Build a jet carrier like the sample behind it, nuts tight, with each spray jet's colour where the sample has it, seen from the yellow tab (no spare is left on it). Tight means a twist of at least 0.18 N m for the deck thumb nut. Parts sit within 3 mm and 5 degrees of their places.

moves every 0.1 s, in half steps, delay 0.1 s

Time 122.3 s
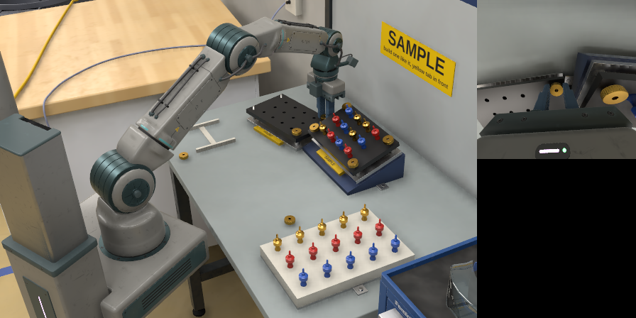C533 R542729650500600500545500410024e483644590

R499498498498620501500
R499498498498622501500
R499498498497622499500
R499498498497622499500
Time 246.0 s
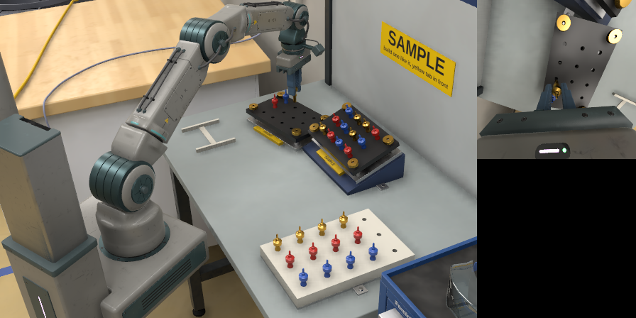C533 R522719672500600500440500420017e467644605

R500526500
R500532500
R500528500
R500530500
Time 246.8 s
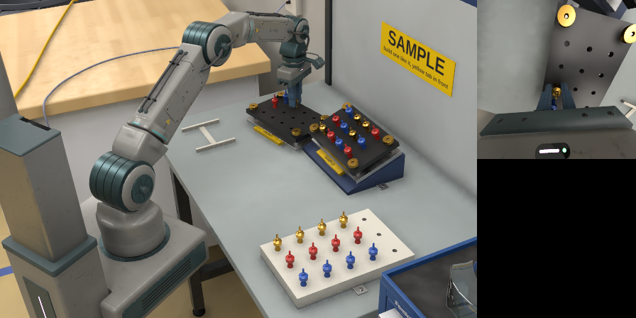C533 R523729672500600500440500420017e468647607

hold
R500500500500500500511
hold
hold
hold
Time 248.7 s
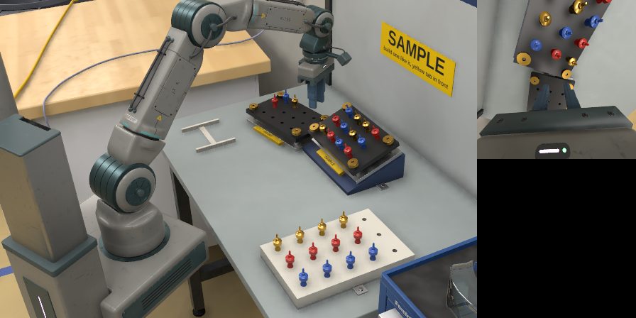C533 R536708631501600500441500419028e467623582

R520492373
R518494374
R515498373
R513500372
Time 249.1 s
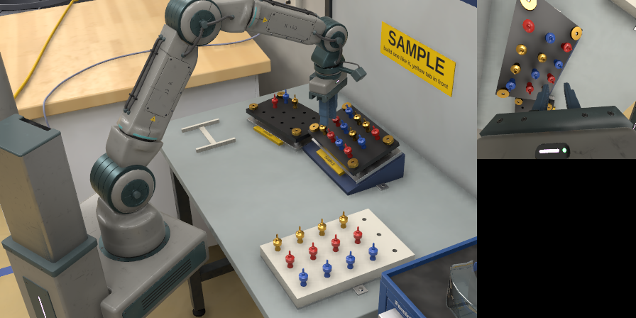C533 R540706605501600500441500419028e465616570

R510504371
R507506372500500500500
R503510374
R500514373
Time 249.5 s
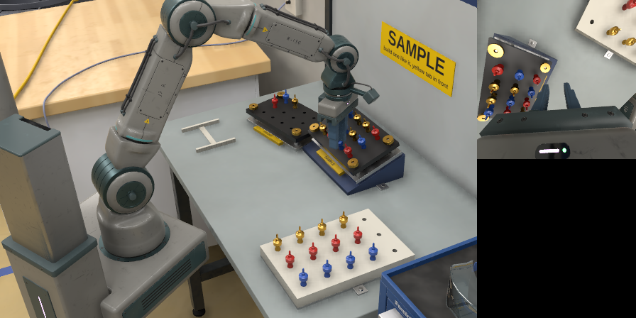C533 R542707578500600500441500419028e464612559

R498520373e504492451
R495526377
R492538385500498500500
R489548403
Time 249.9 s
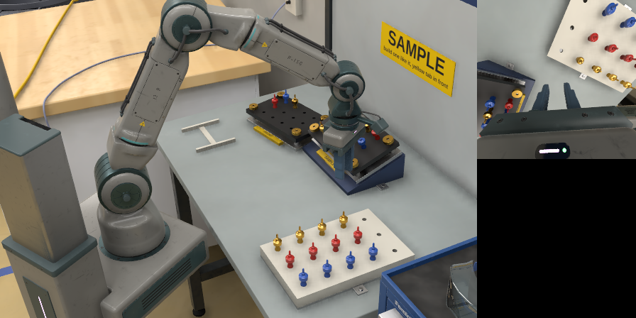C533 R543710555500600500441500419028e464610549

R491548435
R495540465
R497526488
hold
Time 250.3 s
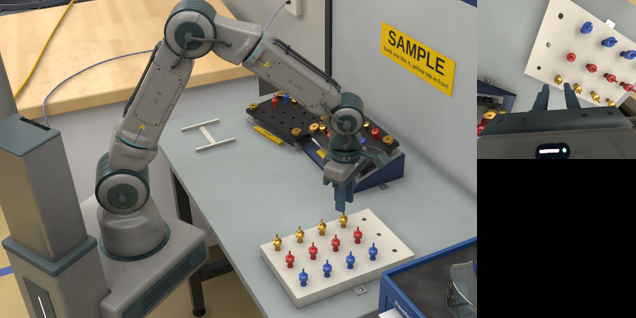C533 R541720537500600500442500418028e468612545

hold
hold
hold
R500510500
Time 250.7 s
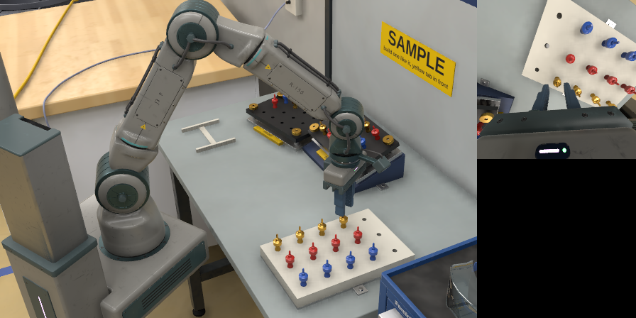C533 R540722537500600500442500419028e468612545

R499522498
R499534498
R499538498
R500534500
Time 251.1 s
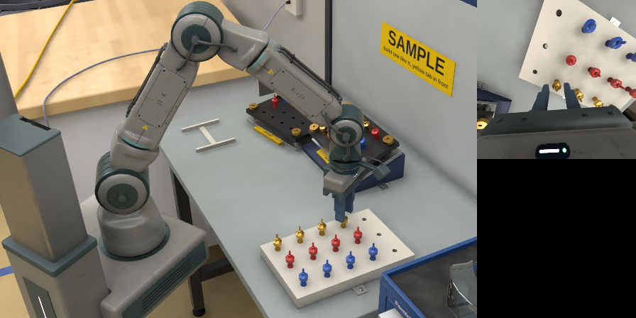C533 R540727536500600500442500419028e470613545

R500524500
R500512500
R500504500
hold
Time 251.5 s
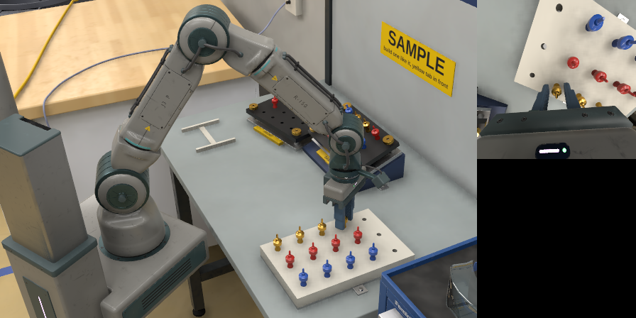C533 R540731536500600500442500419028e473615545

R500500500500500500471
hold
hold
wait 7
R500478500
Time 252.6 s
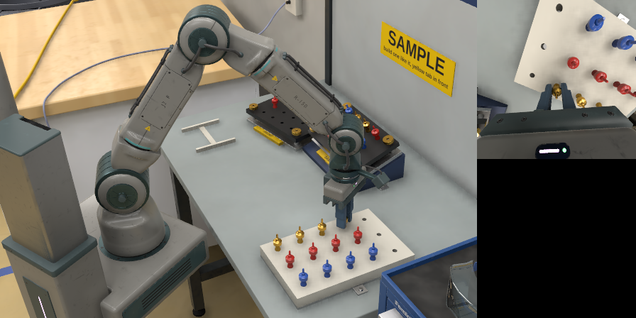C533 R540731536500600500442500419017e473615545

R499456503
R497438508
R495436519
R484444552
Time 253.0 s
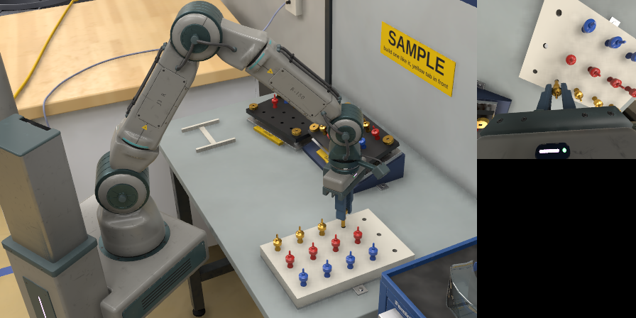C533 R540724537501600500442500419017e469613545

R474458584
R465470611
R463478621
R461484623501498502500
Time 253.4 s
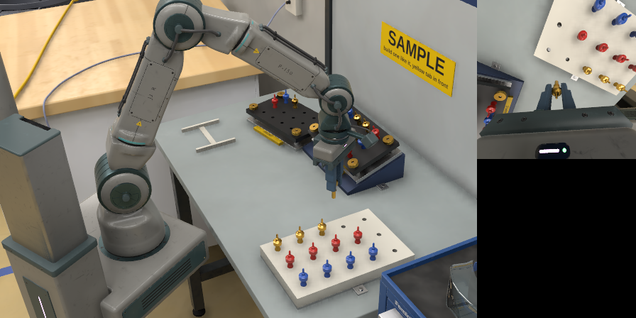C533 R536714553501600500442500419017e460608550

R462488625
R464492625
R462494625
R462496625500498500500
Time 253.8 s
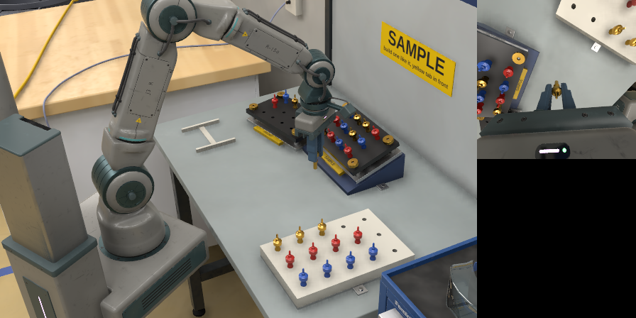C533 R528711578500600500443500418017e455607556

R462498625
R462498625
R461500623
R461500623
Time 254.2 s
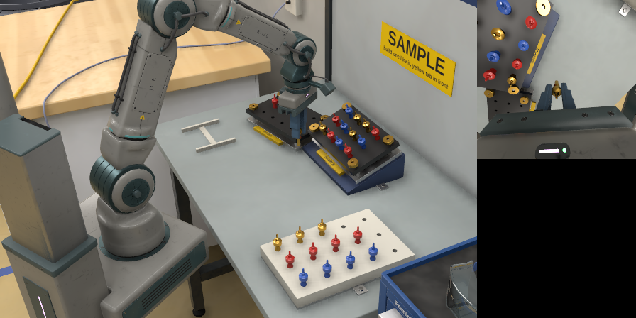C533 R519711605500600500443500418017e453609565

R462504625500498500500
R462504625
R462506625
R462508625502498499500
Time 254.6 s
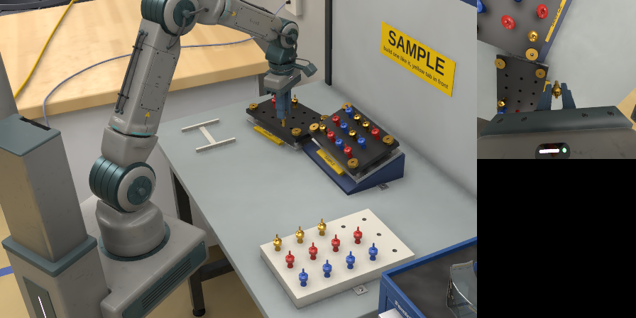C533 R511712631500600499444499417017e454613577

R463512623
R466516617e508546563
R468520608e510548561
R476524579
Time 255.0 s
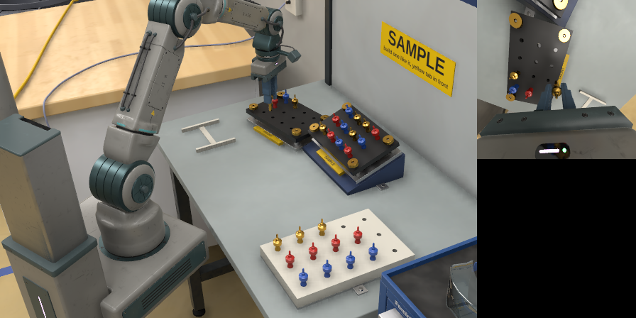C533 R503714656500600500445500417017e455622591

R483524550
R494514522
R499504507
hold
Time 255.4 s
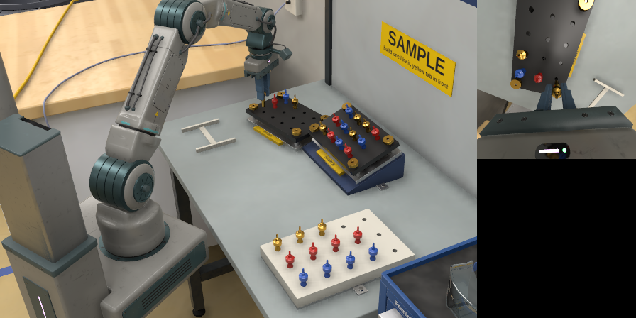C533 R499718668500600500445500417017e455628598

hold
R501512497
R501526497
R502532499
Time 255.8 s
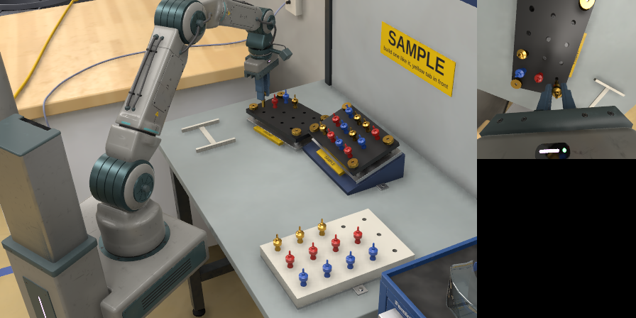C533 R499719668500600500445500417017e456628598

R500530500
R500530500
R500530500
R500520500
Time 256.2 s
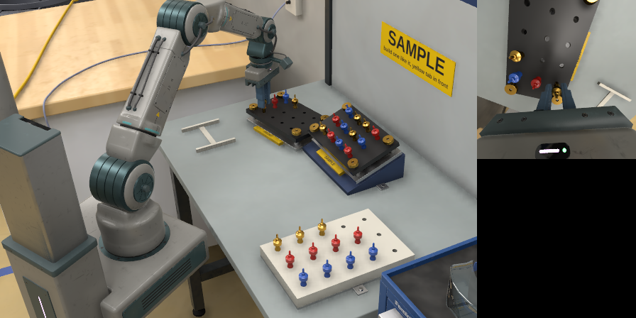C533 R500726668500600500445500417017e457630600

hold
hold
R500500500
R500500500500500500511
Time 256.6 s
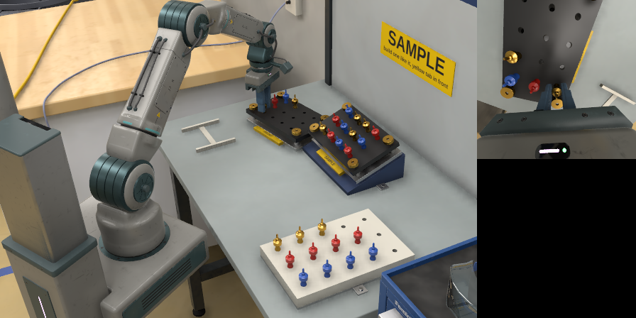C533 R499728668500600500445500417017e457631601

hold
hold
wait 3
R500480500
R502460495
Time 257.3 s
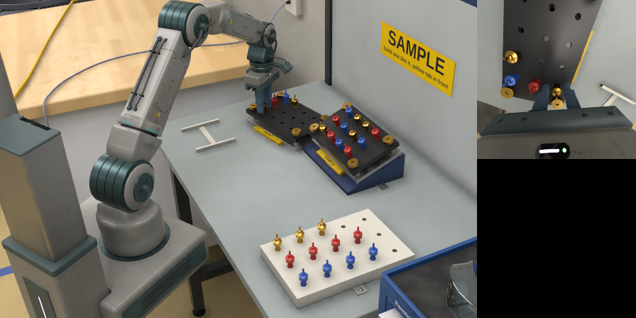C533 R499728668500600500445500417028e457631601

R510450477
R522452454
R536460423
R545468398
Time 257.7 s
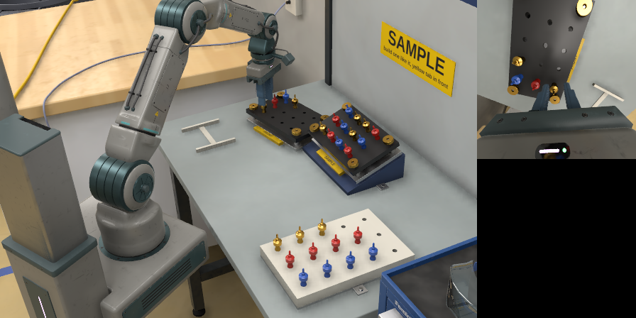C533 R502720664500600500445500417028e456626596

R548476384
R546480380
R541484378
R539488377
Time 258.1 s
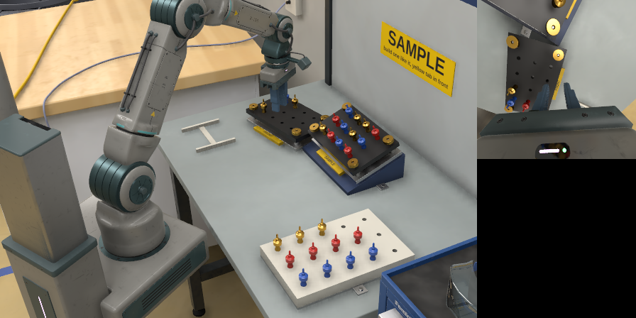C533 R510714644500600500445501417028e456617582

R535490378
R534492376498498501500
R531494373
R527498375
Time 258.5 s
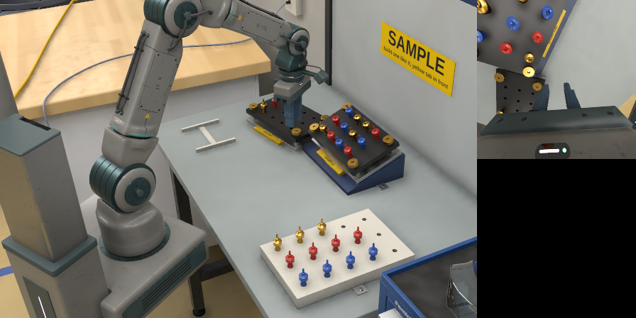C533 R519712615500600500445500416028e456611570

R524498374
R523498374
R520502373500500500500
R517504372
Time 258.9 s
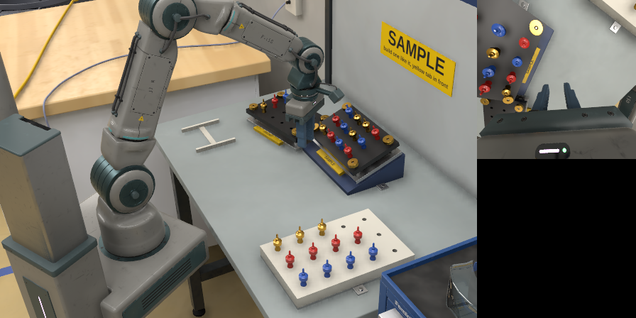C533 R525711589500600500446500416028e454608559

R513506372
R510508371
R507512372
R505518373
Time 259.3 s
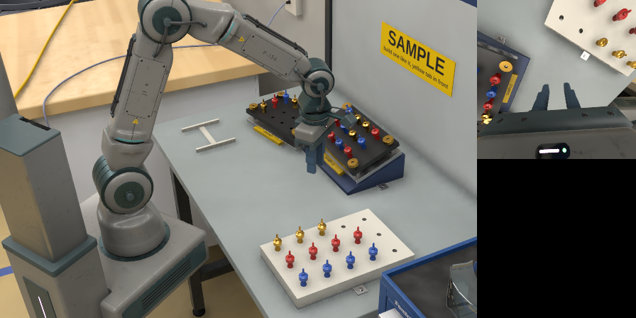C533 R528712562500600500446500416028e454606551

R501524381
R498530393500500500500e520506464
R497534424
R499532455
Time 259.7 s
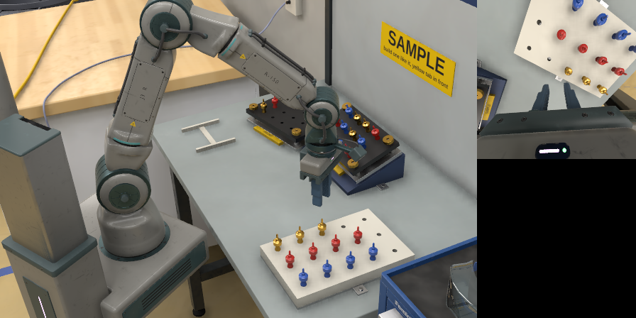C533 R528717537500600500446500416028e457607544

R498520484
hold
R500500500
hold
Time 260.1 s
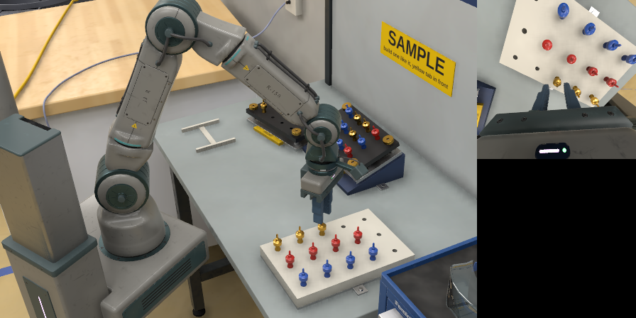C533 R528722531500600500446500416028e460608542

hold
hold
R499510498
R498522496
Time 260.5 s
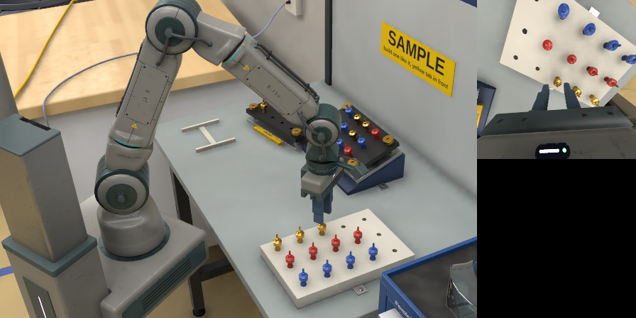C533 R528722532500600500446500416028e460608542

R500534496
R502538499
R501534502
R498526501
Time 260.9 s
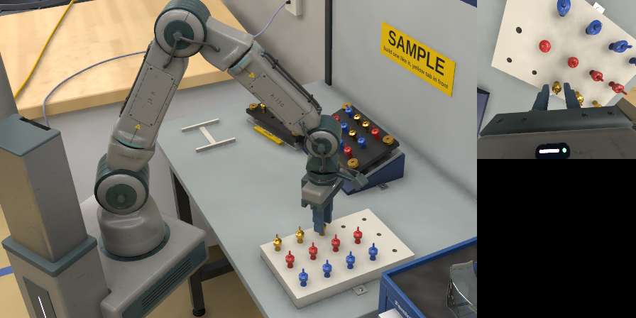C533 R528728531500600500446500416028e464610542

hold
R500504500
hold
R500500500500500500471
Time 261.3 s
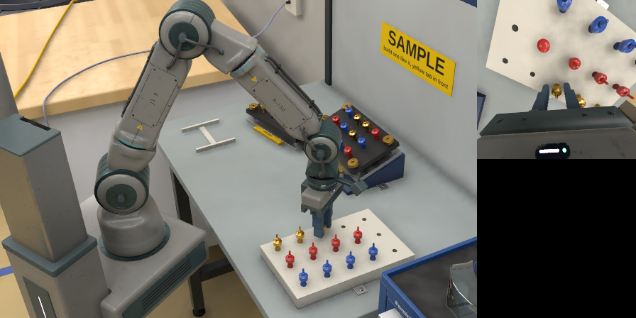C533 R528731531500600500446500416028e466611542

R500500500
hold
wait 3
R500476500
R499452503
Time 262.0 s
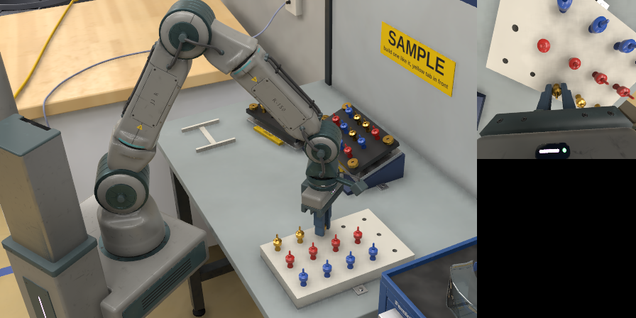C533 R528731531500600500446500416017e466611542

R496436510
R492436527
R484446562
R478460600
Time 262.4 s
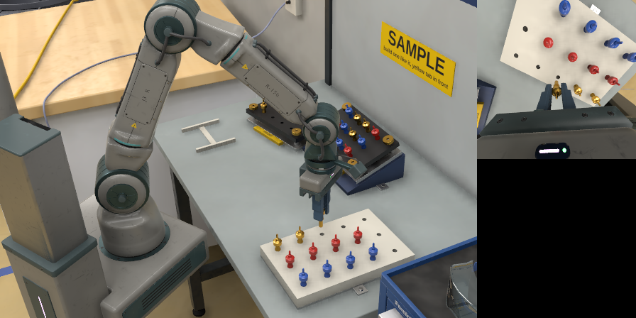C533 R527720533500600500446500416017e458607543

R475472625
R476480633500498500500
R482486637
R485490638
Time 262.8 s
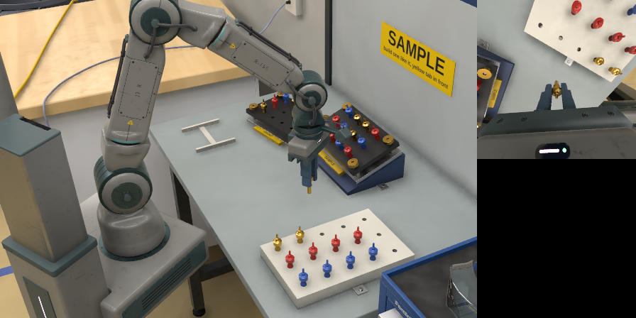C533 R522713557500600500446500416017e450604548

R489492638
R493494637
R498496639
R500500638500498500500
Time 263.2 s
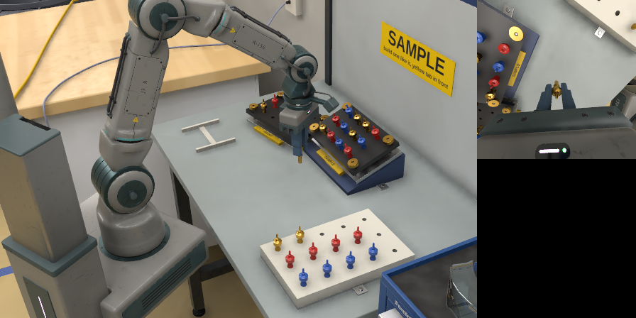C533 R520711586500600500446500416017e451606556

R504500639
R508502637
R511504638
R514506637
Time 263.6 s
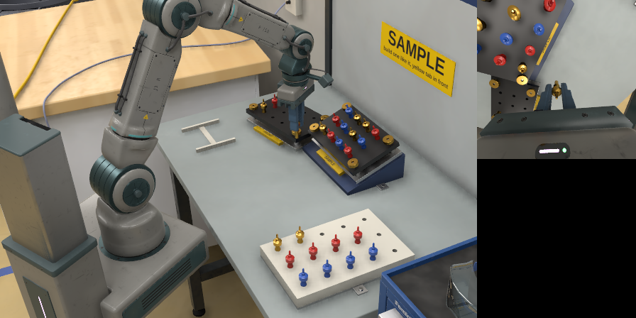C533 R520711615500600499447499415017e456611569

R519508637
R522510635502498499500
R527516630
R528520618
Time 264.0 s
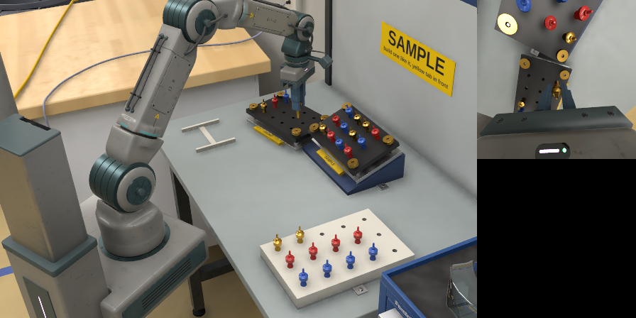C533 R524713643500600499447500415017e464623586

R523524588
R516524556
R508514525
hold
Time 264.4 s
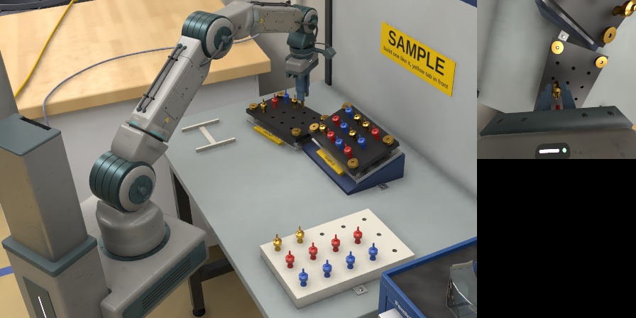C533 R528718662500600500448500415017e470639599

hold
hold
R504514498
R506526500
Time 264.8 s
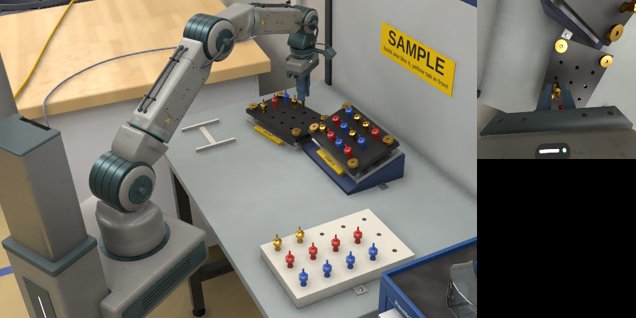C533 R528718663500600500448500415017e470640599

R506532500
R502530499
R499530498
R500532500e511510500
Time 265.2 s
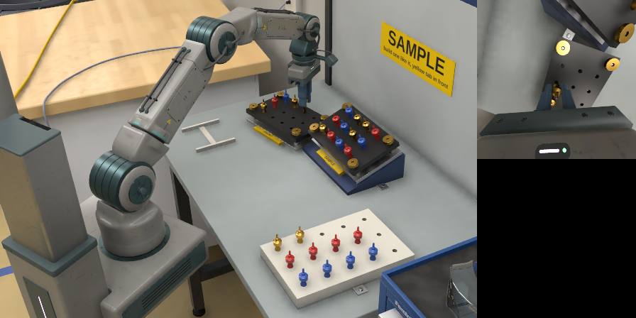C533 R529724663500600500448500415017e472642600

R500520500
hold
R500500500
hold
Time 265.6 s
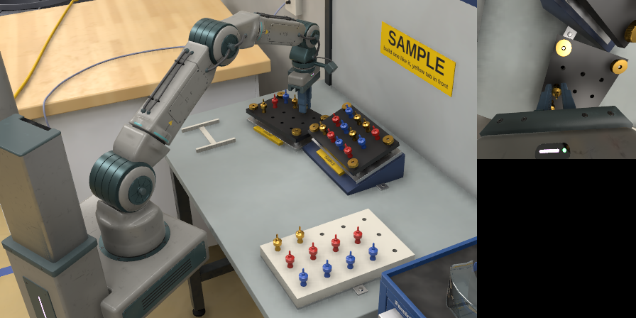C533 R529728663500600500448500415017e473643600

hold
hold
R500500500500500500512
hold
hold
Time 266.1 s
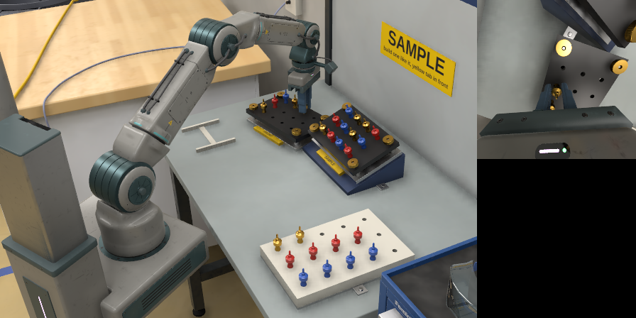C533 R529729663500600500448500415030e473643600

hold
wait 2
R500478500
R500454496
R504426477
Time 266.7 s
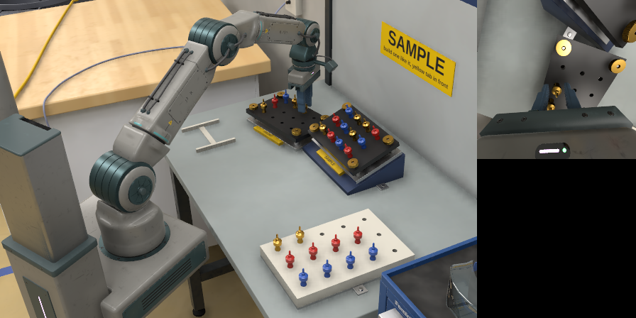C533 R529727663500600500448500415029e473643600

R506414452
R513418419
R516438394
R518458378499498503500
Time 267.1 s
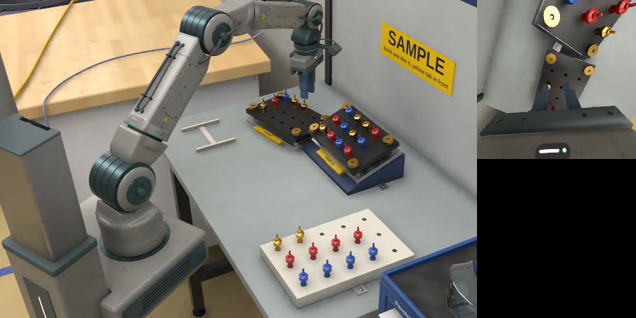C533 R531710651501600500448501415029e470633592

R517472372
R517482372
R517488372
R518494370
